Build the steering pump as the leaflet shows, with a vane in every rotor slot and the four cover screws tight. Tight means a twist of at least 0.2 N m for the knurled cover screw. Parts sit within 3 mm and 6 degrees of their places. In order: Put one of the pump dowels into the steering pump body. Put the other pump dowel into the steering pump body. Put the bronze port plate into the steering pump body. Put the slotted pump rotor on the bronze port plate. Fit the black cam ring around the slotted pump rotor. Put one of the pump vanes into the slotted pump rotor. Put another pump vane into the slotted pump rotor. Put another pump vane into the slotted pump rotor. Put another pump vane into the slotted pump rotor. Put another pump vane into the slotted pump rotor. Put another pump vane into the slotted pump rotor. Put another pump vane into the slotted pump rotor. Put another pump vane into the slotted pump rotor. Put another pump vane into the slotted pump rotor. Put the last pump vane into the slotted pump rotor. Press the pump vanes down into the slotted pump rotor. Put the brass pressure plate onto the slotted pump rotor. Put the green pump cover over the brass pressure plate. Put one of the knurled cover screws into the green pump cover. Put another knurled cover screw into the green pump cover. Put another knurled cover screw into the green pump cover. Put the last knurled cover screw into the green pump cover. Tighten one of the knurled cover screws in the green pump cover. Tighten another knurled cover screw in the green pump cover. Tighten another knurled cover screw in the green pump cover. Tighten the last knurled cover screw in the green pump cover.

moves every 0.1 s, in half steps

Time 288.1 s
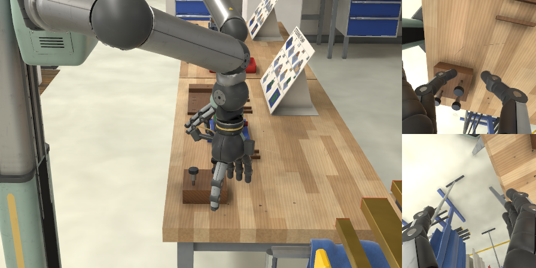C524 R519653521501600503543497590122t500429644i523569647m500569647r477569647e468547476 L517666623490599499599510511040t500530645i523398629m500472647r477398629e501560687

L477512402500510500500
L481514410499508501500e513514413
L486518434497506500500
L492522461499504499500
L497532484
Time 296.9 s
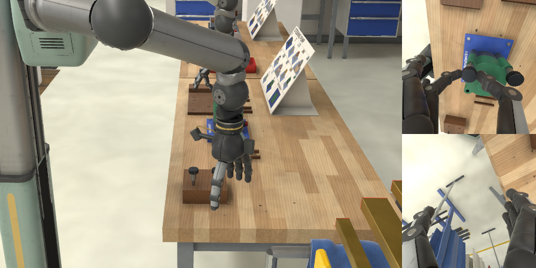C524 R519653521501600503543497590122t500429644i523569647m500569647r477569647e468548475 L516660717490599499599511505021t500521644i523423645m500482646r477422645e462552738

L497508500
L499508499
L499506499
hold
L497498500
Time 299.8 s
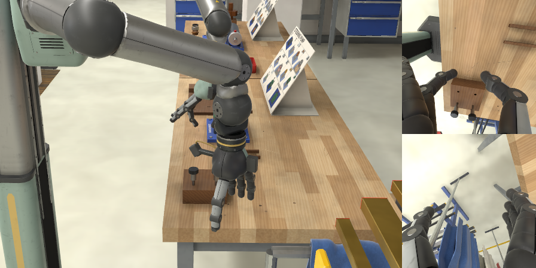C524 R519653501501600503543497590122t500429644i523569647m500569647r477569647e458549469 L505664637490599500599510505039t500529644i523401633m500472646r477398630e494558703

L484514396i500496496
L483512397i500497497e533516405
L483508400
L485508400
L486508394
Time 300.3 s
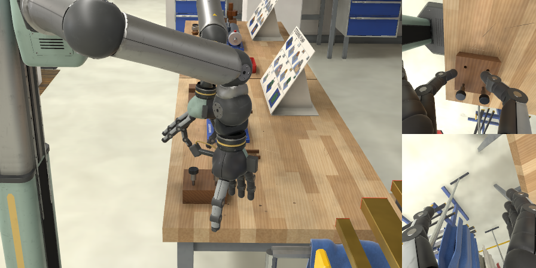C524 R519653501501600503543497590122t500429644i523569647m500569647r477569647e458549469 L501667608490599500599510505039t500529644i523398629m500472646r477398630e502564677

L484508396
L481510398
L486514424
L491518451
L497528481
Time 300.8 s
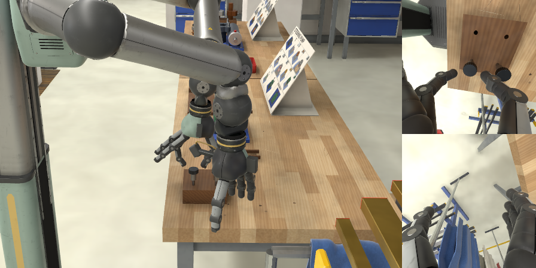C524 R519653501501600503543497590122t500429644i523569647m500569647r477569647e458549469 L498672587490599500599510505039t500529644i523398629m500472646r477398630e502569655

L499536499
L498526504
hold
hold
hold
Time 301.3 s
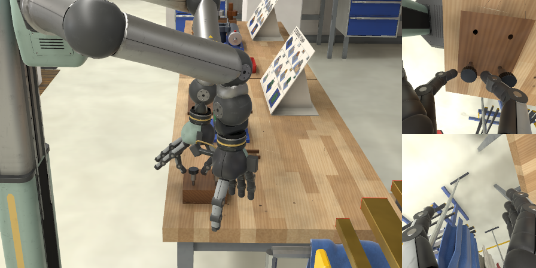C524 R519653501501600503543497590122t500429644i523569647m500569647r477569647e458549469 L498676587490599500599510505039t500529644i523398629m500472646r477398630e501572653

hold
hold
R500496506 L497498505
hold
hold
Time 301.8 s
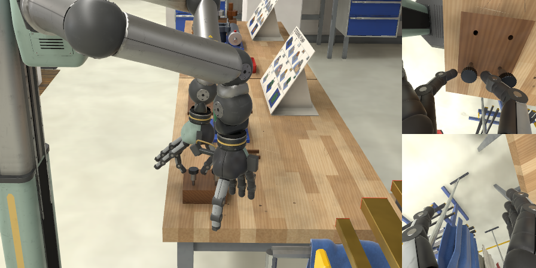C524 R519653501501600503543497590122t500429644i523569647m500569647r477569647e459549469 L498676587490599500599510505039t500529644i523398629m500472646r477398630e502572654

R497498503
hold
Lt500499500m500501500
Lt500496500m500505500
L496496501t500492500m500508500
Lt500496500m500504500
Lt500496500m500505500
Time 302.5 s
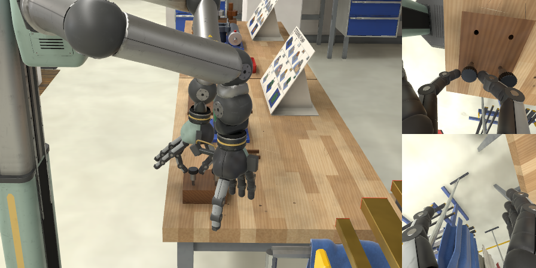C524 R519653502501600503543497590122t500429644i523569647m500569647r477569647e459549469 L498676587490599500599510505028t500524644i523398629m500478646r477398630e502572654

Lt500496500m500504500
hold
Lt500495499i500501501m500509497
Lt500483493i500505504m500527487r500504504
Lt500474487i500506505m500540476r500506505
Lt500475488i500506505m500535480r500506505
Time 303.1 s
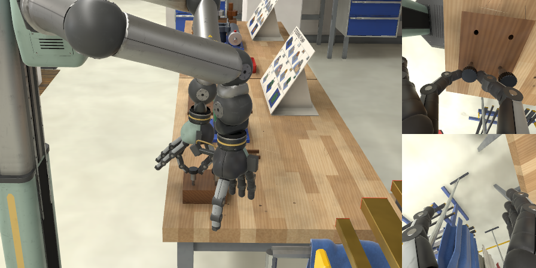C524 R519653502501600503543497590122t500429644i523569647m500569647r477569647e459549469 L498676587490599500599510505021t500521644i523401632m500482645r477401632e502572654

L497494503t500476490i500506505m500534482r500506505
L497472503t500477490i500507505r500506505
L498448504i500507505r500507505
L497440503i500507504e507458505
L500444506i500507504m500533483e507448499
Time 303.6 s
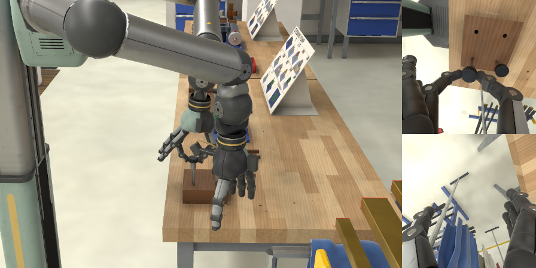C524 R519653502501600503543497590122t500429644i523569647m500569647r477569647e459549469 L497666587490600499599510505021t500520644i523412640m500482645r477411640e503567655

L507456526i500507504r500503502e506448519
Re505494503 L516472550i500507504r500503502e505464541
L523480576e504476564
L529484595e500478581
L530482602
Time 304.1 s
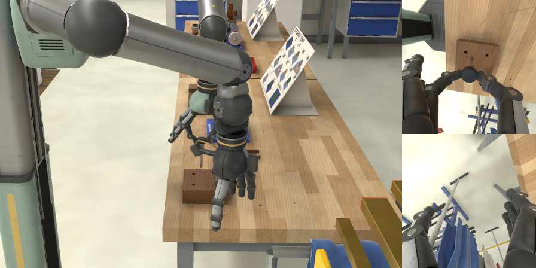C524 R519653502501600503543497590122t500429644i523569647m500569647r477569647e459549470 L504659605490599499599510505021t500520644i523420644m500482645r477414642e504556669

L530480599
L530480596
L529480598
L529480598
L531480601e474474569
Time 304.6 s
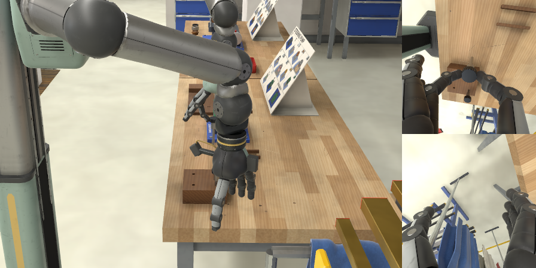C524 R519653501501600503543497590122t500429644i523569647m500569647r477569647e458549469 L513654632490599499599510505021t500520644i523420644m500482645r477414642e499551693

L531480601
R497498503 L533482599
L532484598
L530482596
L529484595
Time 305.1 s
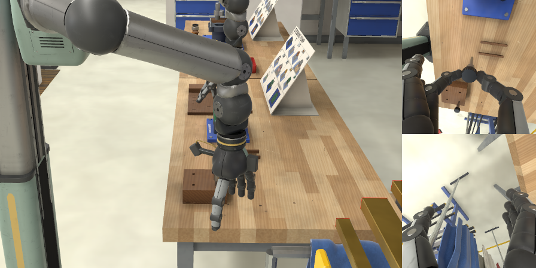C524 R519653502501600503543497590122t500429644i523569647m500569647r477569647e459548469 L523650659490599499599510505021t500520644i523420644m500482645r477414642e490546710

L530486594
L530486594e477486526
L530484594
L530482594
L529482595
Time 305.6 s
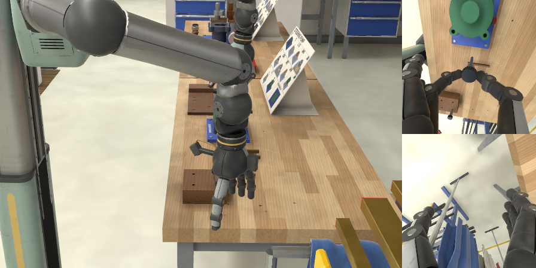C524 R519653502501600503543497590122t500429644i523569647m500569647r477569647e459549469 L532646684490599499599510505021t500520644i523420644m500482645r477414642e482543720

L528486585
L523494565
L514508536
L505520514
L498514504
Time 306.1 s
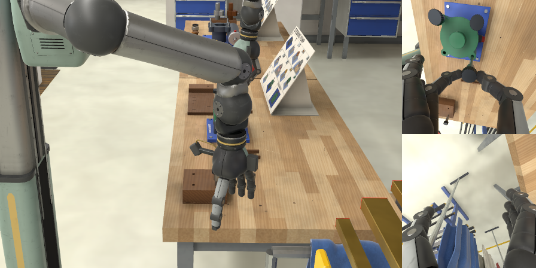C524 R519653502501600503543497590122t500429644i523569647m500569647r477569647e459549469 L537648697490599499599510505021t500520644i523420645m500482645r477414642e481544721

hold
hold
hold
hold
hold
L497500500
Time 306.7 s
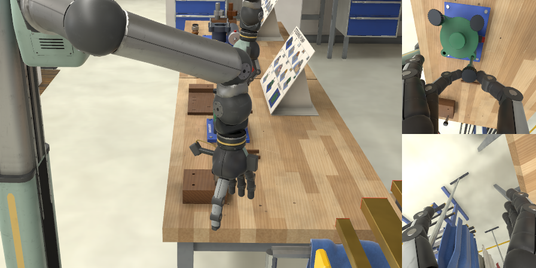C524 R519653502501600503543497590122t500429644i523569647m500569647r477569647e459549469 L537648697490599499599510505021t500520644i523420645m500482645r477414642e481544721

hold
hold
L497498500
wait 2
L497500500
L499506499
L499510499
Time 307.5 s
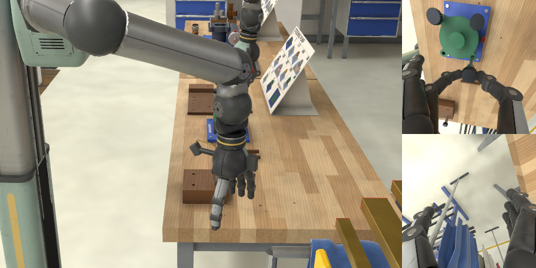C524 R519653502501600503543497590122t500429644i523569647m500569647r477569647e459549469 L537649696490599499599510505021t500520644i523420645m500482645r477414642e481545721

L497510500
L497508500
L497510500
L497510500
L497510500
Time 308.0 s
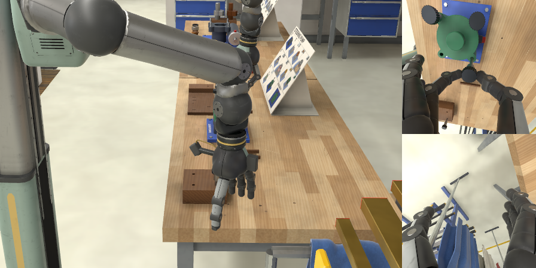C524 R519653502501600503543497590122t500429644i523569647m500569647r477569647e459549469 L537652696490599499599510505021t500520644i523420645m500482645r477414642e482546721

L497508500
L497508500
L497508500
L499508501
L499508501
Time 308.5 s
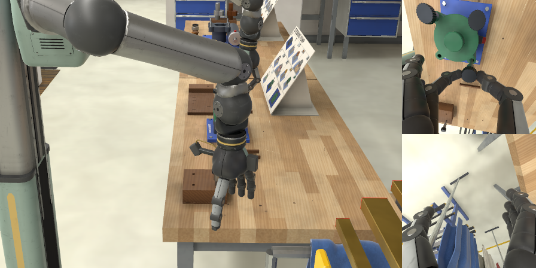C524 R519653502501600503543497590122t500429644i523569647m500569647r477569647e459549469 L537655696490599499599510505021t500520644i523420645m500482645r477414642e483548720

L496510501
L494510500
L497510500
L499508501
L497508500
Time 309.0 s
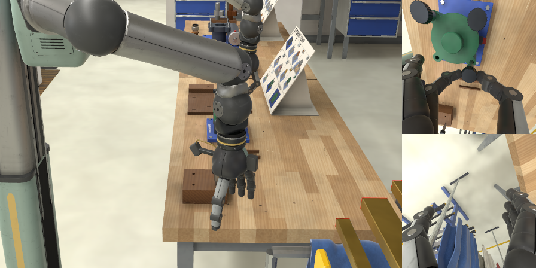C524 R519653502501600503543497590122t500429644i523569647m500569647r477569647e459549469 L537658696490599499599510505021t500520644i523420645m500482645r477414642e483550720

L497510500
L499510501
L499510501
L497510500
L497508500
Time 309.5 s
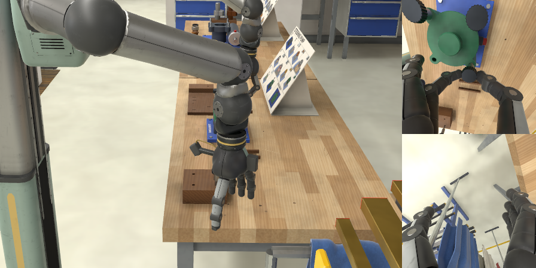C524 R519653502501600503543497590122t500429644i523569647m500569647r477569647e459549469 L537662696490599499599510505021t500520644i523420645m500482645r477414642e484552719

L499508501
L497506500
L497498500
Lt500479491i500501500m500532484
hold
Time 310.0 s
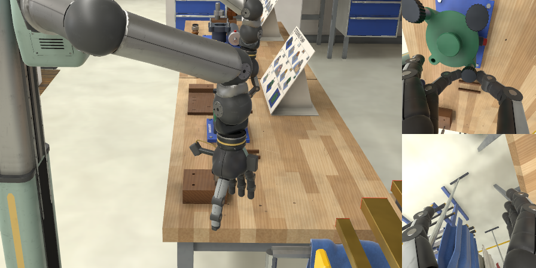C524 R519653502501600503543497590122t500429644i523569647m500569647r477569647e459549469 L537663696490599500599510505021t500520644i523421645m500482646r477414642e484552719

hold
Li500501500
hold
Lm500531485
Lt500490497m500516495
Lt500501500i500499500m500501500
Lm500499500
hold
Lt500500499
Lt500501500m500499500
Lt500505500i500497499m500495500r500498499
Lt500508501i500487493m500492500r500491494
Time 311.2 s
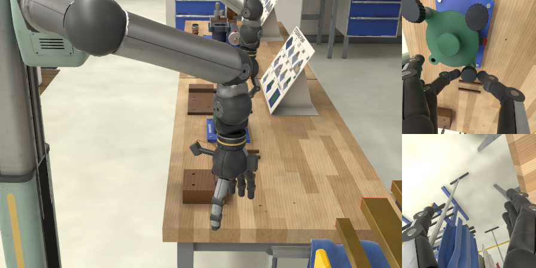C524 R519653502501600503543497590122t500429644i523569647m500569647r477569647e459549469 L537663696490599499599510505030t500524644i523419644m500477646r477412641e484552719

Li500484490m500494500r500489492
Lt500504501i500484489r500491493
Li500489492r500496497
Li500492494r500496497
L499486501i500496496
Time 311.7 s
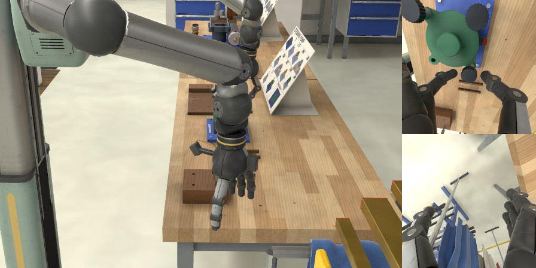C524 R519653502501600503543497590122t500429644i523569647m500569647r477569647e459549469 L537662696490599500599510505040t500530645i523399631m500472646r477403634e484552719

L497464500i500498498r500496496
L495458488i500498498r500496496
L492472470i500497498
L488490441i500496496r500498498
L483500413i500498498
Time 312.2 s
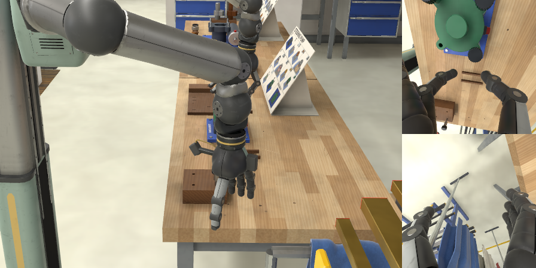C524 R519653502501600503543497590122t500429644i523569647m500569647r477569647e459549469 L535656687490600499599510505040t500530645i523398630m500472646r477404634e484549719

L480508400
L477512397
L476512398e534506454
L475512401e534508448
L478514401
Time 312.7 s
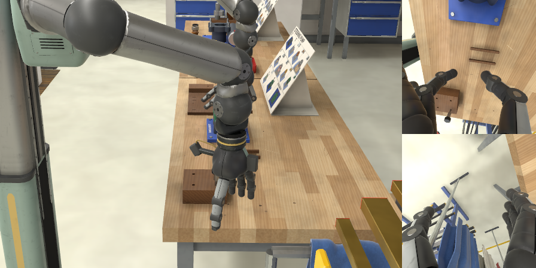C524 R519653502501600503543497590122t500429644i523569647m500569647r477569647e459549469 L529660658490599500599510505040t500530645i523397629m500472646r477404635e492551708

L477516402
L477512402
L475510401
L477508400
L476510398
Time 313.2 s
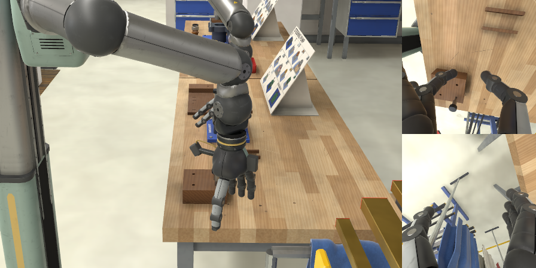C524 R519653502501600503543497590122t500429644i523569647m500569647r477569647e459549469 L523663630490599500599510505040t500530645i523397629m500472646r477404635e499557691

L477510402e523516420
L475510404e517514420
L478510404e513514416
L478512404
L478514404
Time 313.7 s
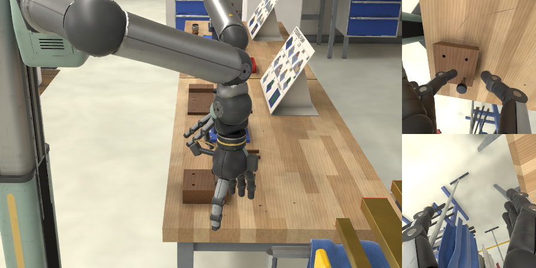C524 R519653501501600503543497590122t500429644i523569647m500569647r477569647e459549469 L517667603490599500599510505040t500530645i523397629m500472646r477404635e504561669

L478514407
L481516423
L487518447
L493524474
L497534494
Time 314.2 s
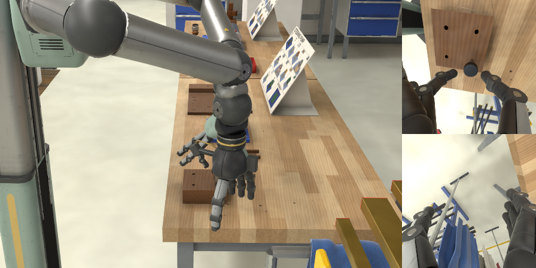C524 R519653501501600503543497590122t500429644i523569647m500569647r477569647e459549469 L514673587490599500599510505040t500530645i523397629m500472646r477404635e502567651

L500530503
hold
hold
hold
hold
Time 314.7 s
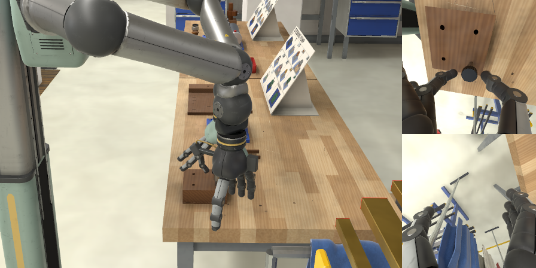C524 R519653501501600503543497590122t500429644i523569647m500569647r477569647e459549469 L514676587490599500599510505040t500530645i523397629m500472646r477404635e502570650

hold
hold
L498498504
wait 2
L497498503r500493494
Lt500496500m500503500
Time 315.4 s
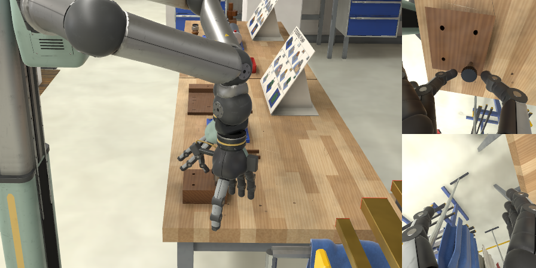C524 R519653502501600503543497590122t500429644i523569647m500569647r477569647e459549469 L514676587490599500599510505040t500530645i523397629m500472646r477404635e502569651

Lt500495500m500507500
Lt500495500m500505500
Lt500495500m500505500
Lt500495500m500505500
Lt500497500m500501500
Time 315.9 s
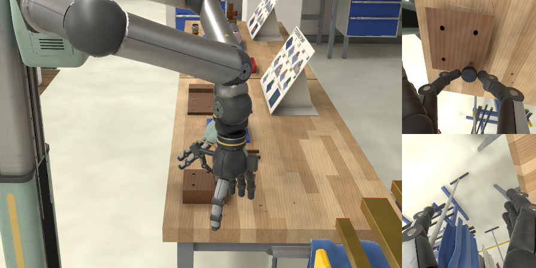C524 R519653502501600503543497590122t500429644i523569647m500569647r477569647e459549469 L514676588490599500599510505027t500523645i523397629m500479646r477400631e502569651

Lt500491497i500503502m500513496r500499499
Lt500481492i500506505m500528487r500502502
Lt500474488i500506505m500537479r500505504
Lt500477489i500506505m500533482r500507505
Lt500477490i500506505m500532483r500507505
